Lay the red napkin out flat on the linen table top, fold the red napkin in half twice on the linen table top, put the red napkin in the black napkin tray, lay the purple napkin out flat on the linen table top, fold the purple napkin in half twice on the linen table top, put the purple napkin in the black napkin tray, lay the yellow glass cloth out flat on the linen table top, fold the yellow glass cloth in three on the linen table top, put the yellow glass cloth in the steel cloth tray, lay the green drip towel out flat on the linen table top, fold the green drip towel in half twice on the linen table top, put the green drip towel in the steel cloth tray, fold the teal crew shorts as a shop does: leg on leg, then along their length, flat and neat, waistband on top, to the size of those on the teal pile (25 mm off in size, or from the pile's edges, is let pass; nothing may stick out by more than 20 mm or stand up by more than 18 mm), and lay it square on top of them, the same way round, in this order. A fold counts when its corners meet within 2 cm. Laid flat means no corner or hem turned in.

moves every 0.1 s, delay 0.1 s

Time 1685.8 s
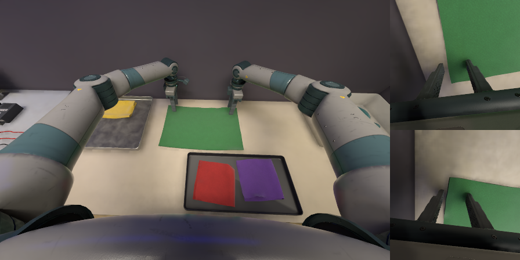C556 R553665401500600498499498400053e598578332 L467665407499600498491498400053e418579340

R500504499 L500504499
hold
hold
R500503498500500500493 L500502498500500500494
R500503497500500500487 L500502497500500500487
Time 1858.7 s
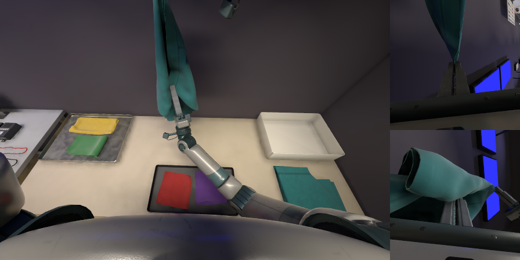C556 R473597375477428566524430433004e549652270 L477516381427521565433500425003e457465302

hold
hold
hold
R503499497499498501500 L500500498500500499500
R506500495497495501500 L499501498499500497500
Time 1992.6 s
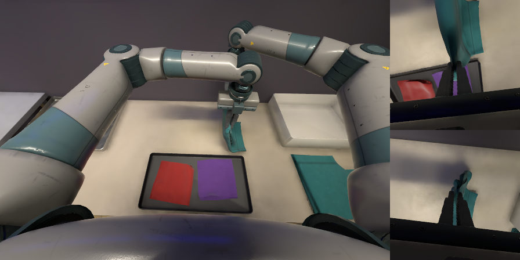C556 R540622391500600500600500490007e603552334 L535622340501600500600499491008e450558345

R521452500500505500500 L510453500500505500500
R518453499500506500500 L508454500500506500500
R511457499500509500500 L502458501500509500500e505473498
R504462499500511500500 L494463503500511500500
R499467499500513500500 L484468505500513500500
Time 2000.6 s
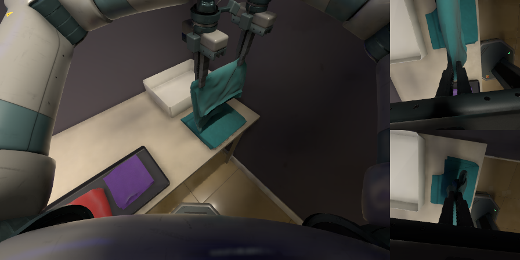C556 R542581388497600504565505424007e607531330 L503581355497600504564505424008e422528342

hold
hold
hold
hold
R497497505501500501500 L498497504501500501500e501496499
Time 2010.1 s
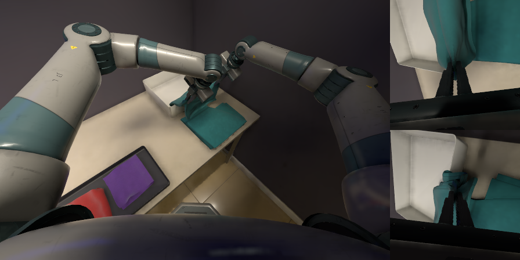C556 R526630420466588534562548438007e604567332 L489629384466588534562548438008e432547346

R513507483 L513507482
R514506482 L513506482
R514505482 L513505482
R514504483501500500500 L513504482501500501500
R514503483 L514503482
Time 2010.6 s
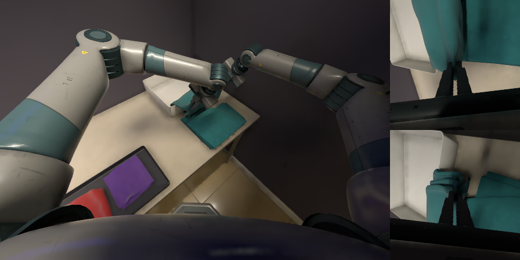C556 R532633414465587534562549438007e612569327 L495633378466588534562548438008e436551346

R514502483501500501500 L513503482
R511501484 L511502484
R509501487 L509501487
L505500492
hold
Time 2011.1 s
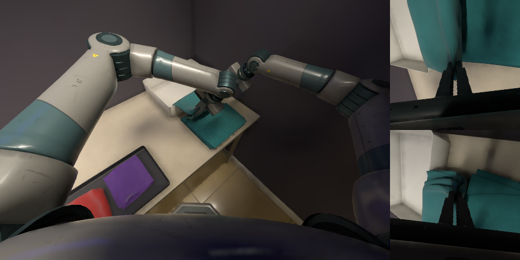C556 R537635408465587535561550439007e619570322 L500635371465587535561549438008e442552346

hold
L499499498
hold
hold
hold
hold
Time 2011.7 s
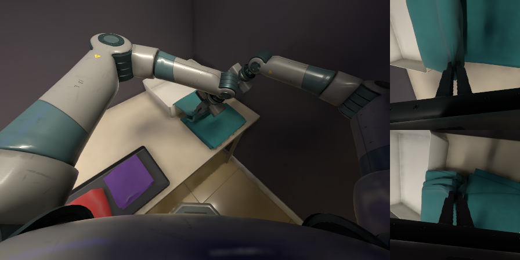C556 R538635407465587535561550438007e620570322 L501635371465587535561549438008e442553346

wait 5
R500499498
R502499496 L501500496501500501500
R504501493501500500500 L504501493e509499500
R507502489e510501492 L508503489501500501500
R510504486502500501500 L510504486501500501500
R512504485 L511505484501500501500
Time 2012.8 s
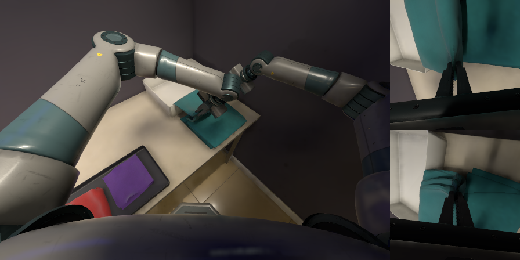C556 R539635405464586536561550439007e622570320 L503635369464586535561550439008e445552346

R512507483501500502500 L512507483501500501500
R513508484 L512507483501500501500
R512509484501500502500 L512508484502500501500
R512509484502500502500 L512509484502500502500
R512510484503500502500 L511510484502500502500
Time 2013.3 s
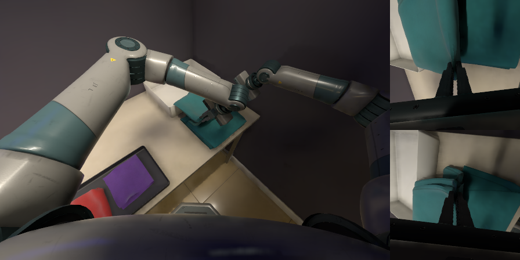C556 R545639399462585537560553440007e629572314 L508639363463585537560553440008e452555345

R511511485503500502500 L511511484502500502500e523505496
R511512486502500502500 L510511485502500502500e527498495
R509511487502500502500 L510512486502500502500
R510512486502500502500 L509512487503500503500
R509512486503500502500 L509513486
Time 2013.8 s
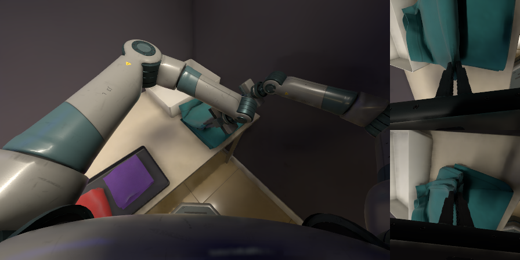C556 R549644394460582540558557442007e635575307 L513644357460583540558556441008e461556344

R510513486503500502500 L509513486503500502500
R510512487503500503500 L509512486503499502500
R510512487503500503500 L510513486503500503500
R510512486503500503500 L510513486503500503500
R509512487503500503500 L510513487503500503500
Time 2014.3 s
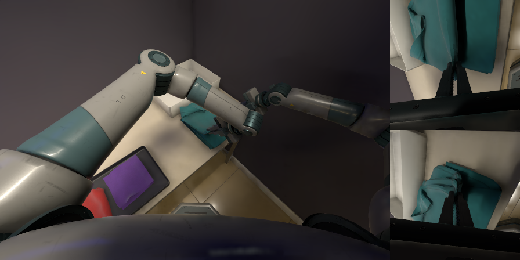C556 R554650389457579543556561444007e640578300 L517650352457579543556561444008e469561342

R508510488 L508510489
R505508491502500502500 L506508491502500502500
R502505494 L503504494
R500502496
hold
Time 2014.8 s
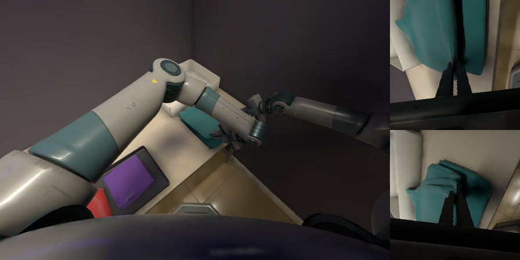C556 R556654385454577545554564446007e643581294 L520654349454577545554564446008e476566339

hold
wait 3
R501499498 L501500497
R502501496501500500500 L503501495
R505503493501500501500 L505503493501500501500e512503495
R506504491502500502500e506500491 L506505491502500502500
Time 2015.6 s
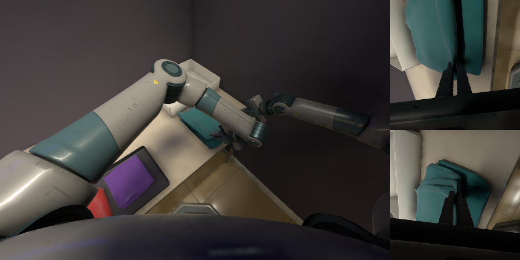C556 R557655384454576546554565446007e644581294 L521655348454577545554564446008e477566338

R507505490502501502500 L507506490
R507507490502501502500 L506507490502500502500
R506508490 L506508490
R506508490501500501500 L505508491501501501500
R506507492501501501500 L504507493
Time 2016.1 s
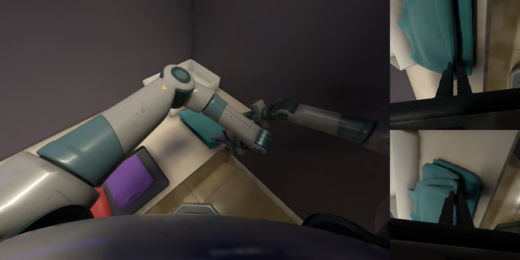C556 R560658381453574548552567447008e646582290 L523658345452574547552567447008e483569336

R505506493 L503506494501501500500
hold
R502503496
hold
hold
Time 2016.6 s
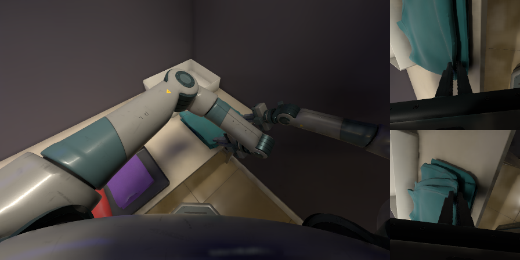C556 R562659380452572549550569448008e648582287 L525659344452573549551569448009e486571334

hold
R500501499499500499506 L499500499499500499505
R499500500499500499515 L498499500499500499515
R498498501499500499514 L497497501499500499512
R497496502499500498514 L497496501499500499514
R498492501497500497500 L498492500497499497500
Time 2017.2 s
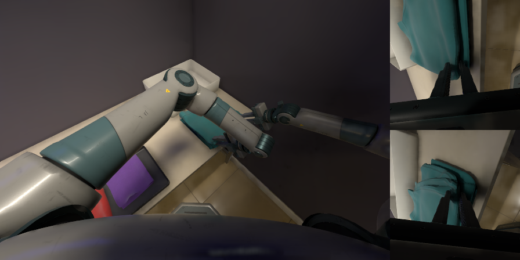C556 R561659380452573549550569448022e648582287 L524659344452573549551568448021e485570335

R502492496494500494519 L500491497495499495525
R505491492492500492500 L505492492492500492500
R508493489490500490509 L508494488490500490510
R506494490489500489500 L507494490489500489500
R503497493489500488509 L504497493488500488509
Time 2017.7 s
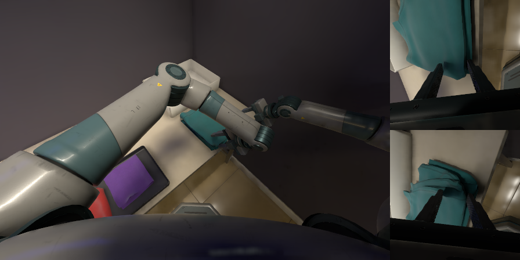C556 R563656378459581542556559442059e647579290 L526656341459581542557558442059e480568337

R501500495488500488500 L501501496488500488500
R500502497488500488509 L500503498488500489509
R500502498488500488500 L500503498488500489500
R500503498488500488506 L500503498489500489506
R499504499488500488500 L499504499489500488500
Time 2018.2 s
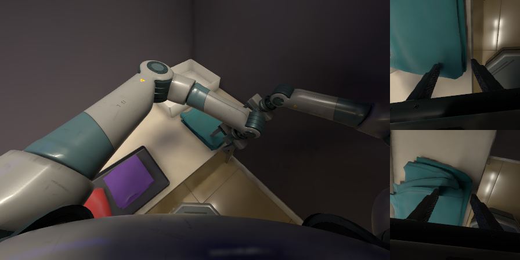C556 R564657377473592527564538434083e642576299 L527656340473592527564538434083e468568341

R498504500489500489503 L498506500489500488500e467507506
R497505501490500490500 L497506501490500490500
R497504501492500492500 L497506502492500492500
R498503500
L499501500498500497505
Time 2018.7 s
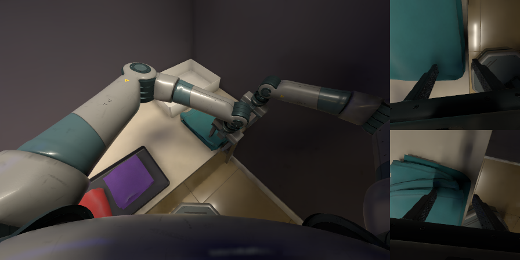C556 R564659377487598513568519429086e633574310 L527659341487598514569519430083e455571343

L500500499499500499500
hold
L499499499500500500497
hold
hold
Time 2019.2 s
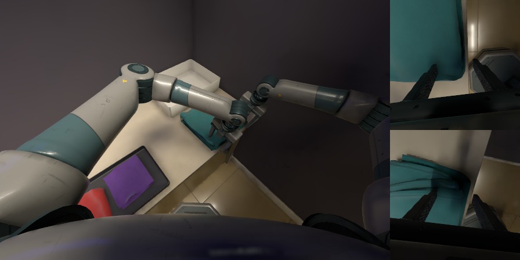C556 R564659377488598512568517429086e632574311 L527659341488599512569517430085e453571344

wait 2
R499500499501500501504 L499501501501500501500
R498501499502500502500 L498502504503500503495
R497503498503500503500 L498503505504500504500
R497504498503501503493 L497504505504501504497
R497505499 L497504504503501503500
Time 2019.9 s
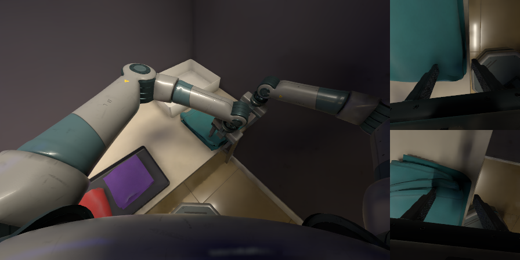C556 R563660377486598514568520430090e633575310 L526660342485598515568521430080e455571343

R497505500502500501493 L496505503
R497504501 L497504501
L498503500501500500500
R498501500
L499500499500500500503
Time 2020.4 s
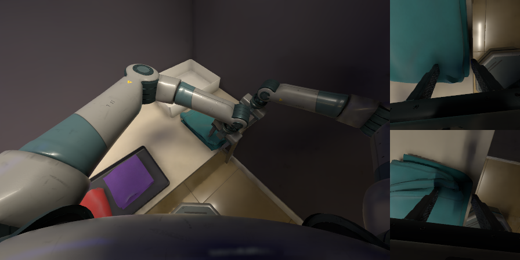C556 R563662377484597517567523430081e633576309 L525662343483597518567525430077e456572343

L499500499500500500503
L498500499500500500503
L499500499500500500503
L499500499500500500503
L499500499500500500503
L498500500500500499495
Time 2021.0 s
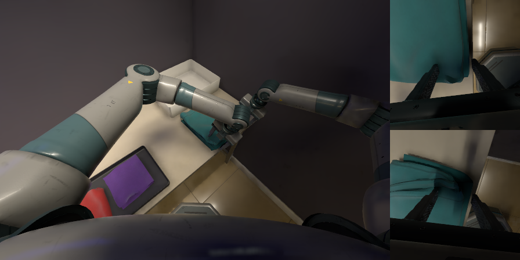C556 R562662378484597517567523430081e633576309 L526662343482597518567525430080e457572343

hold
hold
hold
R499500499500500500495 L500500498500499500496
R500501498500500500491 L501500497500499500492
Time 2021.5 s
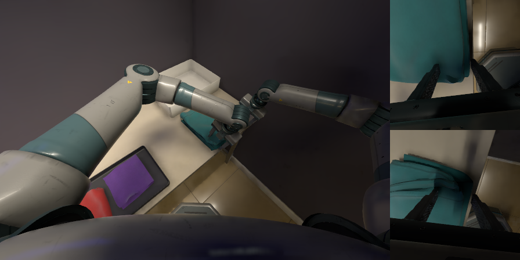C556 R562662378484597517567523430081e633576309 L525662344483597518567525430075e456572343

R501501497 L501500497500500501500
R501500497500500501494 L502500497501500501495
R501501496501500501500 L502500496501500501500
R501501496 L502500496502500501500
L501500497501500501500
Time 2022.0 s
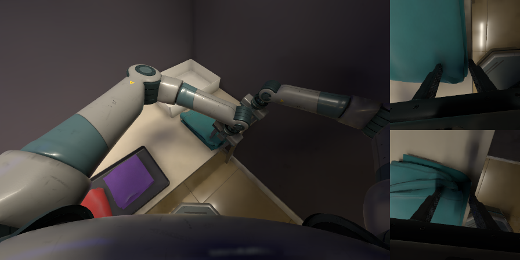C556 R563662377482597518567525430069e634577308 L526662343481596519567527431063e458572343

R501501497500500500500
hold
hold
hold
hold
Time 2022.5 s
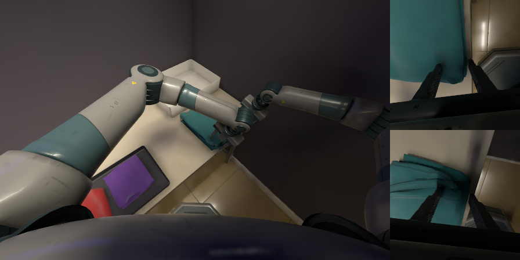C556 R563662377481596519567527431069e635577307 L526662342480596520567529431063e460572342

R501501496501500500496 L501500498501500501496
R502501495502500501491 L502500497503500502492
R503501494502500502500 L502500496504500503500
R503501495502500503494 L502501496503500503495
R503501495502500502500 L502500496503500503500
